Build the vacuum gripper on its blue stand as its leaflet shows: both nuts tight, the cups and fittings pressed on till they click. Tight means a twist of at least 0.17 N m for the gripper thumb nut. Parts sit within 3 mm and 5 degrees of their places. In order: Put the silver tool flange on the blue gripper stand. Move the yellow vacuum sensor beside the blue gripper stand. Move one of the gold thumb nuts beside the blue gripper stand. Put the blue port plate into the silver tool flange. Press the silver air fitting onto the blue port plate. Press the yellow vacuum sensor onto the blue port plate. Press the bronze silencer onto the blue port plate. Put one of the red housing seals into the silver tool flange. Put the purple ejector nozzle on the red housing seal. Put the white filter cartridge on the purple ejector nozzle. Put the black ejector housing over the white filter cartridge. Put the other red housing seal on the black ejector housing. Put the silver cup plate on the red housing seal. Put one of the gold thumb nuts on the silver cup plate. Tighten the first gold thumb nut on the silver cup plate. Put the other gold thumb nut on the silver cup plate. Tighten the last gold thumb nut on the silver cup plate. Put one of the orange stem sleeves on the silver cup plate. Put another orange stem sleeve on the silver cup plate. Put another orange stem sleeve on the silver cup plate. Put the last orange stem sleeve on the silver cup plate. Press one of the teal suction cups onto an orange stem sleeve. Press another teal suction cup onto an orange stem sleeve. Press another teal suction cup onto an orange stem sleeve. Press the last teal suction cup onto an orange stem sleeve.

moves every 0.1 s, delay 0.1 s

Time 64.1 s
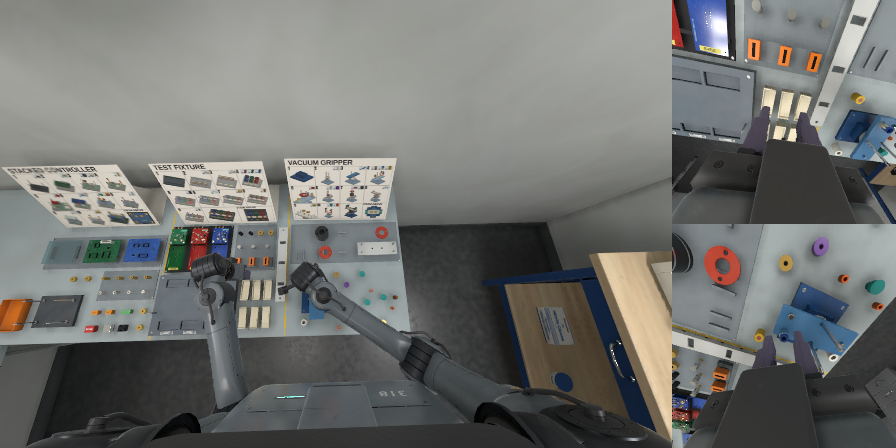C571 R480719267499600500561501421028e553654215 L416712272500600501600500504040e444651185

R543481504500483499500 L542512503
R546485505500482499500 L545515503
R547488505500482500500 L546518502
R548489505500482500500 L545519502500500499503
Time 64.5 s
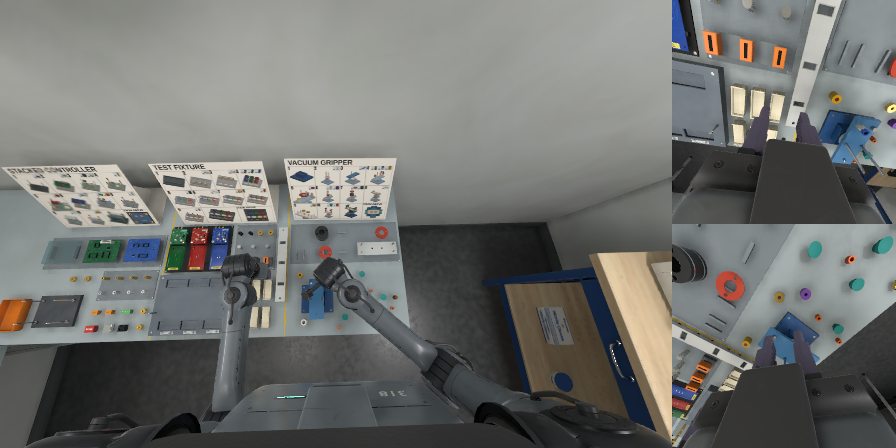C571 R500712269499600501580501440028e565654206 L435718273499600500600501504040e437651183

R548491506500482499500e509497473 L543521502
R548493506500483499500e502496473 L541523503
R547494506499483500500e500496475 L537523503
R546495506499482500500e496496478 L532523503500500500503
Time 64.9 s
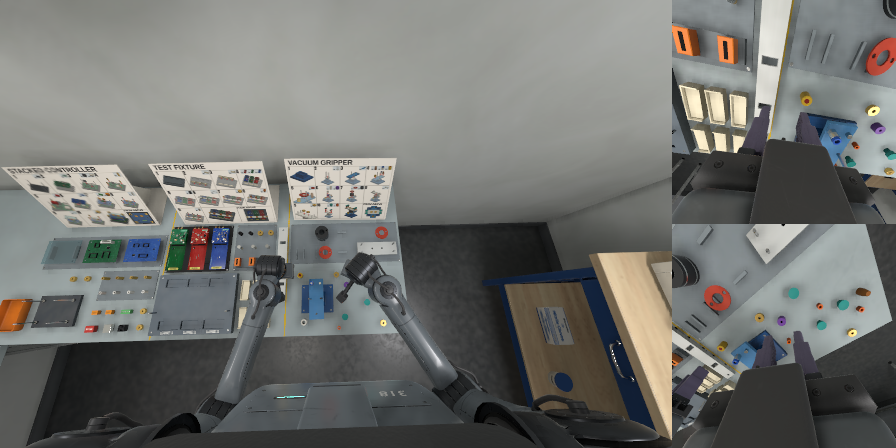C571 R521708272499600500593501464028e567653194 L453728274500600500600500504043e435652188

R546498505500482499500e491496480 L523522502500500500494
R546501505500483499500e489496484 L514521501
R542505506500484500500e489498490 L507518500
R536509506500485500500e490500496 L502513501
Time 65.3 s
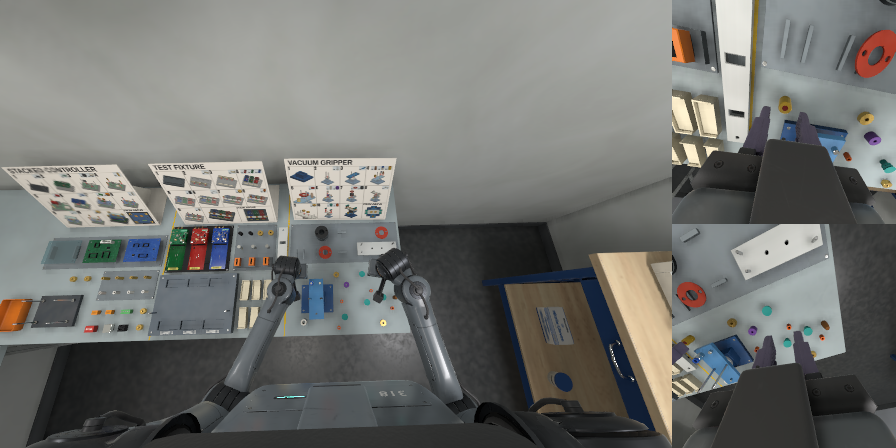C571 R541709274499600500599501490028e562651187 L460738275500600500600500504037e437653193

R524512504500489499500e497500501 L500506501
R513512503500493499500
R506508502501496500500
hold
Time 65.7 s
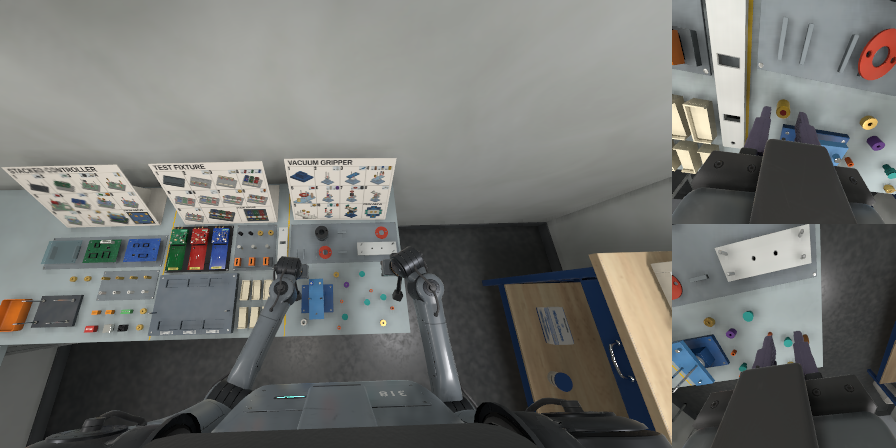C571 R548713276499600500600501503028e561651187 L460739275500600500600500504037e438653193

hold
hold
L500509501
L499517501
